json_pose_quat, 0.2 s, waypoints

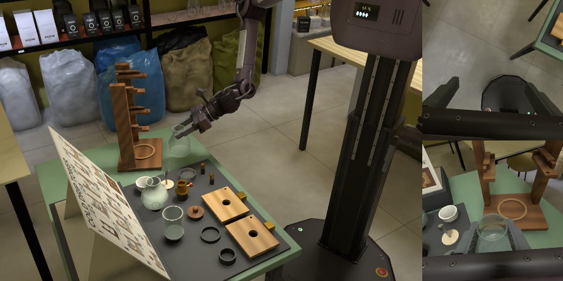R 328 -536 130, 65 -58 -50, -67 -75 0, 45. L 254 198 255, 34 -1 -94, 0 -100 1, 110. Base. Camera 1144 289 866, -64 -53 -56, -63 77 0
{"right": {"position": [0.328, -0.536, 0.130], "rotation": [0.178, 0.810, -0.309, 0.466], "gripper": 0.045}, "left": {"position": [0.254, 0.198, 0.255], "rotation": [0.003, 0.985, -0.001, 0.174], "gripper": 0.110}, "base": [0.000, 0.000, 0.000]}

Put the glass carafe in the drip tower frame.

{"right": {"position": [0.321, -0.571, 0.124], "rotation": [0.185, 0.805, -0.323, 0.463], "gripper": 0.039}, "left": {"rotation": [0.004, 0.985, -0.001, 0.174]}}
